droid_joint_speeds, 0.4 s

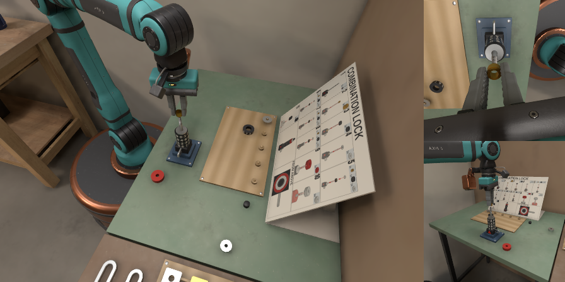R joints 44 -19 109 0 91 -127, 346 -278 191, 0 0 -100, -99 14 0, 18. Camera 406 -769 655, 4 63 -78, 100 -6 0

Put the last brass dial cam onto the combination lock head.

[0.00, 0.00, 0.04, 0.00, -0.04, 0.00, 0.91]
